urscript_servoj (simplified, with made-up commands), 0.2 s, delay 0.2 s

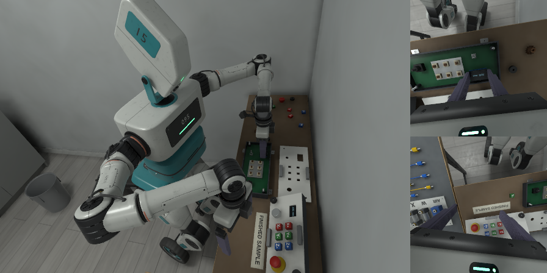R joints 119 45 -107 97 -70 91 -130, 466 -229 170, 0 0 -100, 0 100 0, 128. L joints 91 55 -92 125 -91 89 88, 367 210 45, 0 1 -100, -31 95 1, 51. Torso joints 246. Base. Camera 664 -516 868, -48 57 -67, 84 53 -16
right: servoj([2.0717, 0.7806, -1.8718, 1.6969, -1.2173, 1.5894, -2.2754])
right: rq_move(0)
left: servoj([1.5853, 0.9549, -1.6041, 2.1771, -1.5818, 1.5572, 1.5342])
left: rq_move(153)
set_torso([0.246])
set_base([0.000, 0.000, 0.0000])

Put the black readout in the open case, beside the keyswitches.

left: servoj([1.5670, 0.9539, -1.6144, 2.1739, -1.6044, 1.5424, 1.5323])
left: rq_move(175)
set_base([0.000, 0.000, 0.0003])
